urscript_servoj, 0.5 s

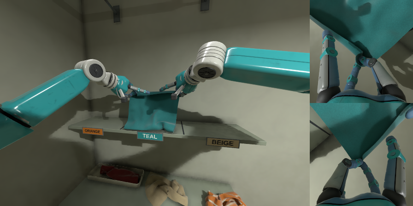R joints 68 39 -55 101 18 -68 67, 641 -102 1326, 92 17 -35, 34 6 94, 0, tips 0 -4 121, 75 0 122, 0 4 121, -75 0 122. L joints 51 18 -15 86 34 -57 2, 681 101 1314, 80 -49 -34, -29 18 -94, 0, tips 0 1 123, 83 0 119, 0 -5 127, -75 0 122. Torso joints 678. Base. Head 0 8. Camera 169 0 1333, 99 0 -14, 0 -100 0
servoj([1.1931, 0.6790, -0.9642, 1.7594, 0.3062, -1.1812, 1.1705]) # right
rq_move(255) # right
set_thumb([0.000, -0.004, 0.121]) # right
set_index([0.075, 0.000, 0.122]) # right
set_middle([0.000, 0.004, 0.121]) # right
set_ring([-0.075, 0.000, 0.122]) # right
servoj([0.8894, 0.3121, -0.2575, 1.4974, 0.5993, -0.9893, 0.0363]) # left
rq_move(255) # left
set_thumb([0.000, 0.001, 0.123]) # left
set_index([0.083, 0.000, 0.119]) # left
set_middle([0.000, -0.005, 0.127]) # left
set_ring([-0.075, 0.000, 0.122]) # left
set_torso([0.678])
set_base([0.000, 0.000, 0.0000])
set_head([0.0003, 0.1391])

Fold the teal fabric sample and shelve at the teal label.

servoj([1.1880, 0.6141, -0.9805, 1.5958, 0.2806, -1.1257, 1.1612]) # right
set_thumb([0.000, 0.019, 0.101]) # right
set_middle([0.000, -0.028, 0.089]) # right
servoj([0.9365, 0.2673, -0.2742, 1.3156, 0.5565, -0.9035, 0.0249]) # left
set_thumb([0.000, -0.028, 0.097]) # left
set_index([0.084, 0.000, 0.118]) # left
set_middle([0.000, 0.041, 0.082]) # left
set_head([-0.0003, 0.1412])
